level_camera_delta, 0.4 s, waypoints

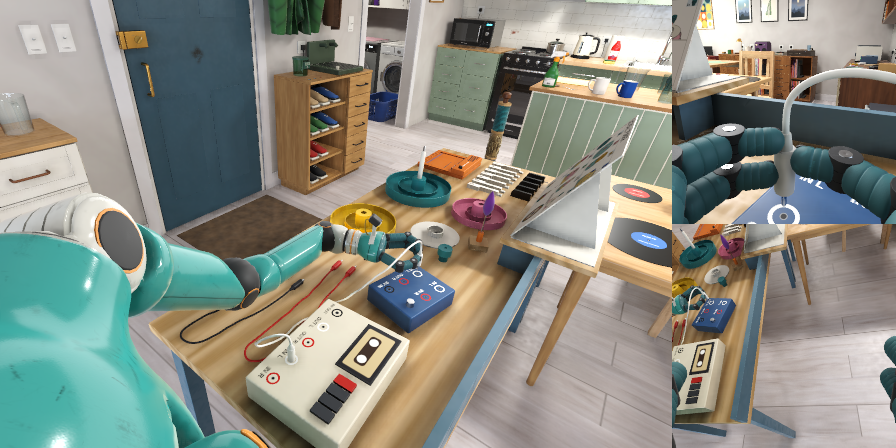R 251 174 35, 34 59 73, 81 22 -55, 126, tips 0 -75 146, 12 74 147, -12 74 147. L 217 507 699, 96 0 -29, -29 4 -96, 5, tips 0 13 129, 12 -8 130, -12 -10 130. Base. Camera 607, 2 52 85, 100 -4 0

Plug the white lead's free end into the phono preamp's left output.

R500499499500500500500 L499502500500500500495t500485490i500512493m500513493 B500500500
